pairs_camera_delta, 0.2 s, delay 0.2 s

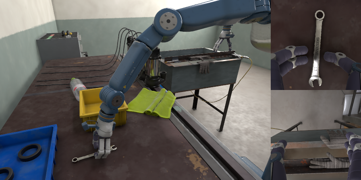R 695 -321 1351, 2 91 42, -96 14 -26, 126, tips 0 -75 146, 12 74 147, -12 74 147. L -149 243 661, -28 93 24, -43 -34 83, 31, tips 0 24 129, 12 -23 130, -12 -23 130. Camera 511, -2 -91 -42

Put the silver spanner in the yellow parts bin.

R: position x=+0 y=+0 z=+1 rotation rx=+0.1 ry=+0.0 rz=+0.0 | L: position x=-3 y=+2 z=+1 rotation rx=+0.9 ry=+0.1 rz=-1.6 grip=-7 thumb thumb_x=+0 thumb_y=-5 thumb_z=-2 index index_x=+0 index_y=+4 index_z=-1 middle middle_x=+0 middle_y=+4 middle_z=-1
